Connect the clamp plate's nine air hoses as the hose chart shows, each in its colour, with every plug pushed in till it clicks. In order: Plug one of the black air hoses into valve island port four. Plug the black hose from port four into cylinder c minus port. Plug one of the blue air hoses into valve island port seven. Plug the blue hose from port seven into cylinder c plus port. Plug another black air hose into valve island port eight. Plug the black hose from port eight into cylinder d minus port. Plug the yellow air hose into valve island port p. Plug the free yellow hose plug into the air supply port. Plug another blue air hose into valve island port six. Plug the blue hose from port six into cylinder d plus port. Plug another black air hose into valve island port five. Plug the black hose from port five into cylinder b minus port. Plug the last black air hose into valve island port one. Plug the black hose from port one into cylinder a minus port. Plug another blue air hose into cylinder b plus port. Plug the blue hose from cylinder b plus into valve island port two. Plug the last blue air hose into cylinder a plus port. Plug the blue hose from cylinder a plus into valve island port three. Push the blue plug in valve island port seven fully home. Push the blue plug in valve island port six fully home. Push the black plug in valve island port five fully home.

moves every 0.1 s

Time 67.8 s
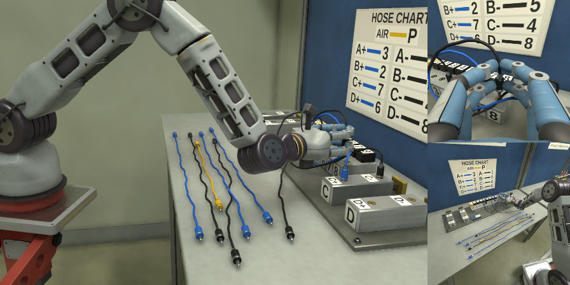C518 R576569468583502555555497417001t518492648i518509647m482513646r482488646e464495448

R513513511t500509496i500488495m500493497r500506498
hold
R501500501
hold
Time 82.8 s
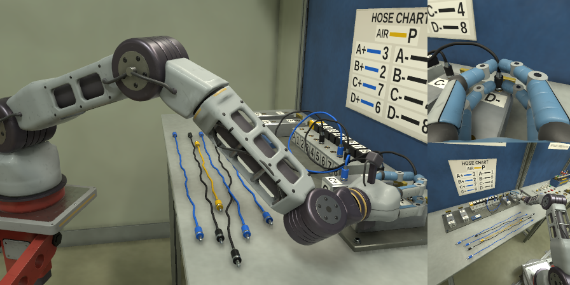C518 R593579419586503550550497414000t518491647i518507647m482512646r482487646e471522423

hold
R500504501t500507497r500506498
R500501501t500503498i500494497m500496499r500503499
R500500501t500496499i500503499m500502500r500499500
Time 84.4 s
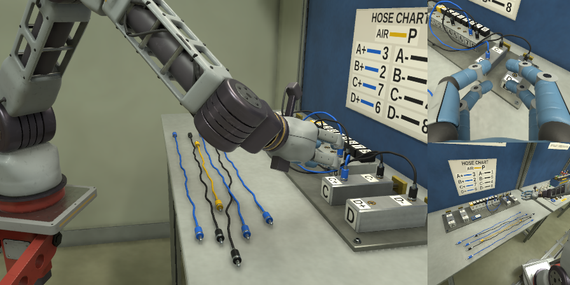C518 R545560415566548558571483432020t519482646i518518647m482518647r482482647e441482426

R462502518472485516500
R464505517472484515500
R465507517472484515500
R465510517472483515500
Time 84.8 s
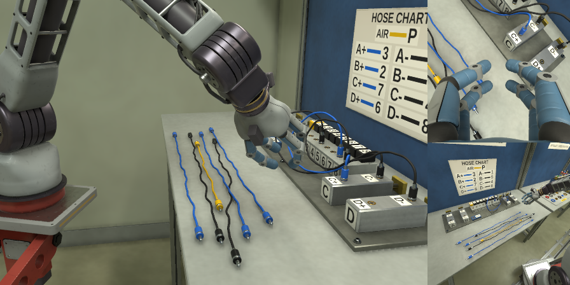C518 R529563422541580544588477459020t519482646i518518647m482518647r482482647e433472437

R465513518473482514500
R465516518473481514500
R465518518474481513500
R464522518475480513500
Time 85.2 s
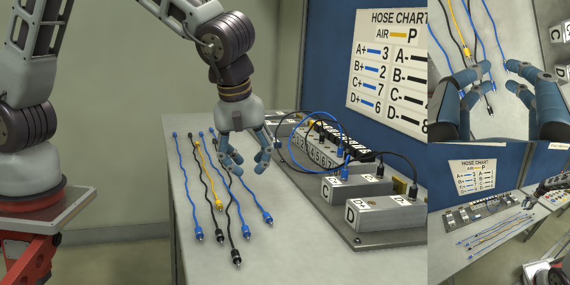C518 R513571428516597519599485491020t519482646i518518647m482518647r482482647e428466449

R465527518478479513500
R472528515484483511500
R481526510490489508500
R490516505
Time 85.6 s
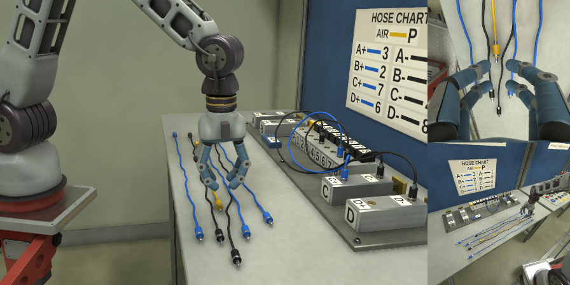C518 R502582433501600500599499514020t519482646i518518647m482518647r482482647e427465456

R497507502
hold
hold
hold
hold
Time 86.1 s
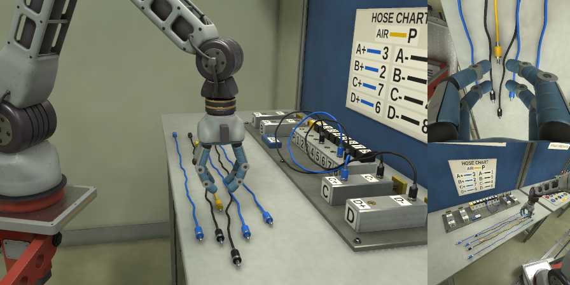C518 R501582433500600500599499514020t519482646i518518647m482518647r482482647e428465456

R499507510t500496501i500504500m500504500r500496500
R498515520501500500500t500493501i500507500m500507500r500493500
R497522524t500492500i500508500m500508500r500492500
R497525521501500501500
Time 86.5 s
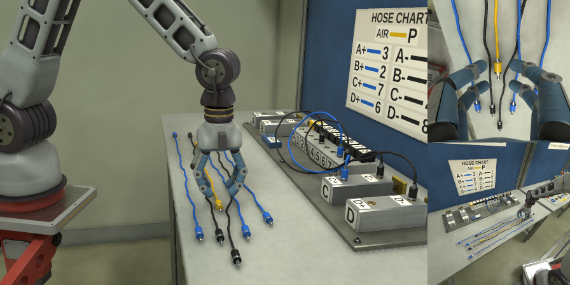C518 R501589440500600501599500514034t519475647i518525647m482525647r482475647e430466458

R498525514
R499522506
R500513501
R500505500
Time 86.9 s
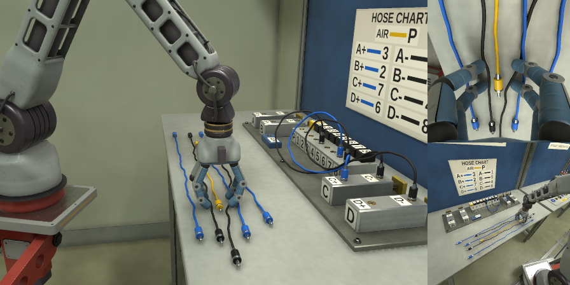C518 R500597443500600501599500514037t519473646i518527647m482527647r482473647e435468458

hold
hold
R500501499m500500499
R500502499t500501500i500498500m500497499r500502500
Rt500504500i500495500m500494500r500505500
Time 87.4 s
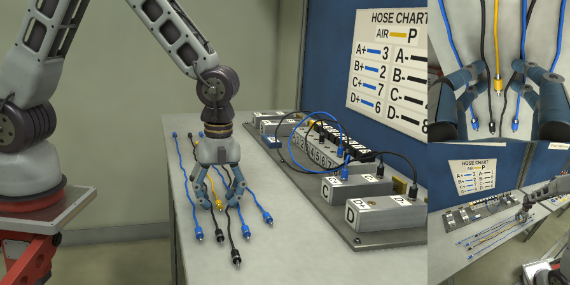C518 R500597443500600502599500514037t519474646i518526647m482526646r482474647e435468458

R500502500t500504500i500495500m500496500
Rt500504500i500495500m500496500r500505500
Rt500504500i500495500m500495500r500505500
Rt500504500i500495500r500505500
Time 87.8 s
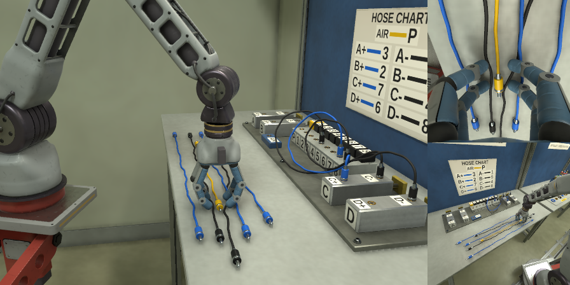C518 R500597443499600501599500514026t519478646i518520647m482521646r482478646e435468458

Rt500504500i500495500m500495500r500505500
Rt500504500i500495500m500495500r500505500
Rt500504500i500495500m500495500r500505500
Rt500504500i500495500m500495500r500505500
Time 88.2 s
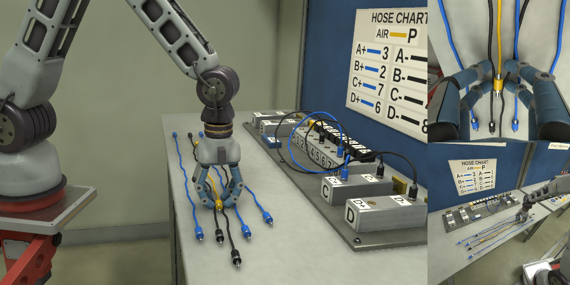C518 R500597443500600501599500514015t519483646i518515647m482516647r482483646e435468458

Rt500504500i500495500m500495500r500505500
Rt500504500i500495500m500495500r500505500
Rt500504500i500494500m500494500r500502500
Rt500505500i500494499m500494499r500500499
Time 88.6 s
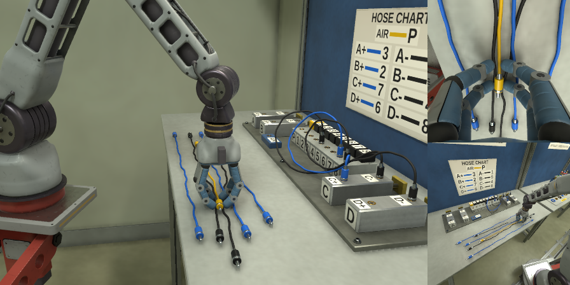C518 R500597443500600501599500514007t519487647i518510647m482514647r482485647e435468458

Rt500505500i500493499m500499499r500500499
Rt500505500i500493499
Rt500506500r500501500
Rt500502499i500497499m500498500
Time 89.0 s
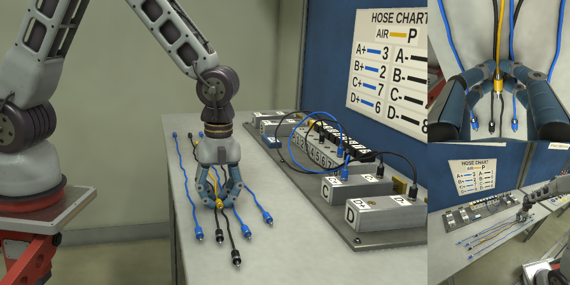C518 R500597443500600502599500514002t519490648i518508648m482514647r482484647e435468458

Rt500507496i500490495m500491497r500508497
Rt500512494i500483492m500484494r500515494
Rt500515494i500479490m500481492r500518493
hold
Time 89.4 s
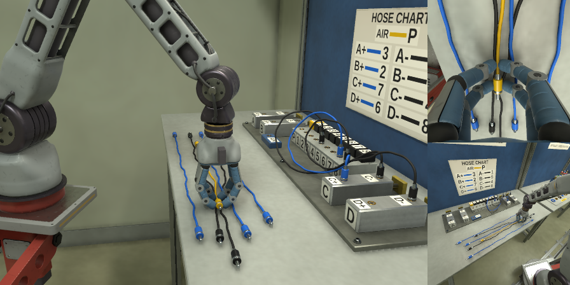C518 R500597443500600502599500514001t519490647i518507647m482511646r482485646e435468457

hold
Rt500514493
R500497501
R500486503
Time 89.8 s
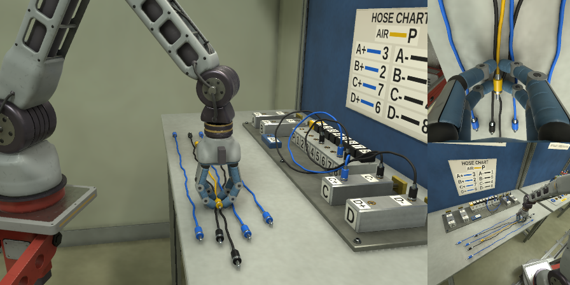C518 R500596443500600502599500514001t519490647i518507648m482511646r482485646e435468458

R501471507499502495500
R501457514497505487500
R502451524496508480500
R504455535498509477500
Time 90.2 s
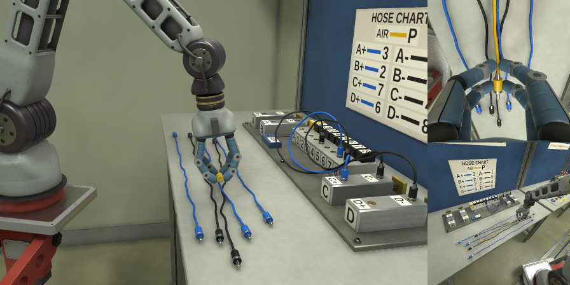C518 R501581449516599497598484508001t519490647i518507648m482511646r482485646e419460464

R505464545501509476500
R507475553505508477500
R508483556509507478500
R508488555512507480500
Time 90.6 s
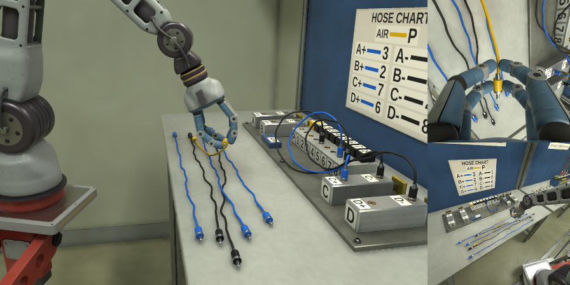C518 R505569469547588499588453494001t519490647i518507648m482511646r482485646e401456470

R507490549513506482500
R505494535511504488500
R503497521508503493500
R502499515506502496500
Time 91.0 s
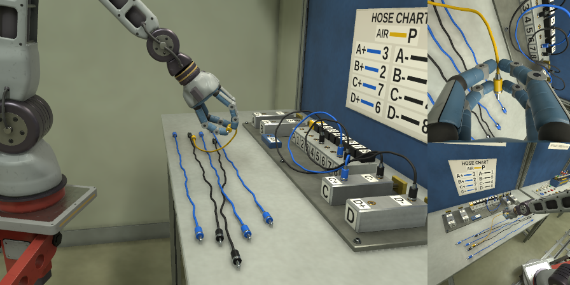C518 R508565484563577507577439480001t519490647i518507648m482511646r482485646e398455472

R502498514504501496500
R502498513504501496500
R502498513505501496500
R502499514506501496500
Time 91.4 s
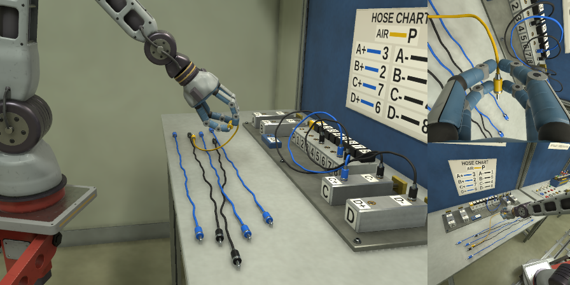C518 R509565489567573510573436475001t519490647i518507648m482511646r482485646e398455472

R502498514506500496500
R502498513506500497500
R502498514506501496500
R508496529514503493500
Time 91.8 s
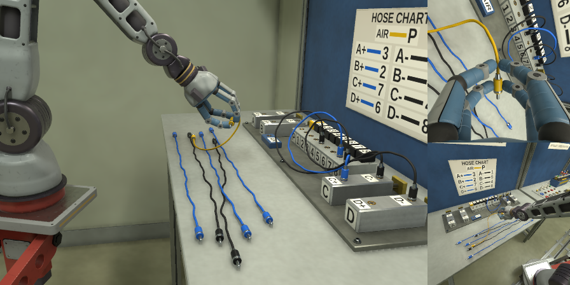C518 R510564495571568515569435468001t519490647i518507648m482511646r482485646e399455473

R517493547525505489500
R529495554532505488500
R539498550534505489500
R549502542536505491500
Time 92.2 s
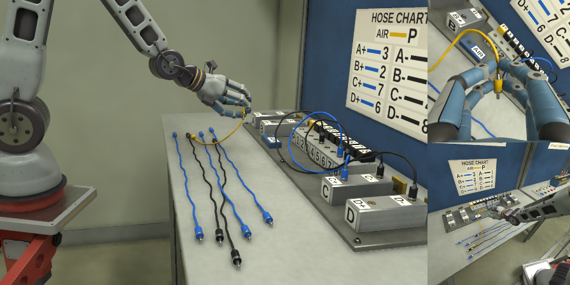C518 R522561516582547533556445438001t519490647i518507648m482511646r482485646e413458479

R556504535536504492500
R561507530536502493500
R563508528535500493500
R563513528532499493500
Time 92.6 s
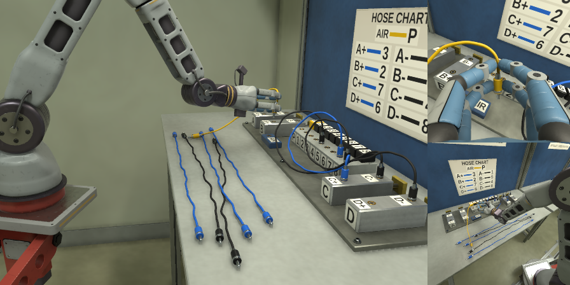C518 R546562530587518546549478416001t518490647i518507648m482511646r482485646e441473487

R560517528528497493500
R547522524518497494500
R532523517
R517515509
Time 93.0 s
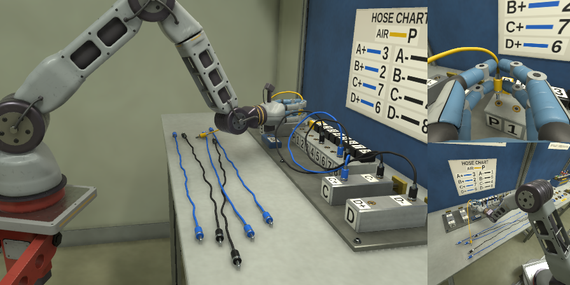C518 R566570540586499551551497414001t518490647i518507648m482511646r482485646e462492493

R507507503
hold
hold
hold
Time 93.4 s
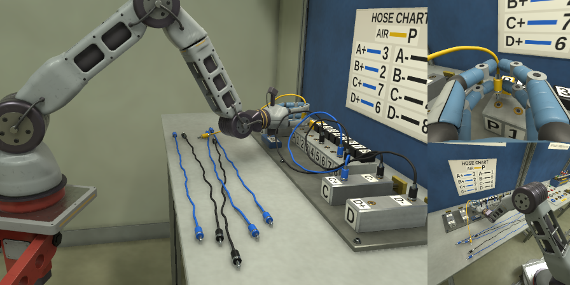C518 R568572541586499551551497414001t518490647i518507648m482511646r482485646e463494494

hold
hold
R501500499
hold
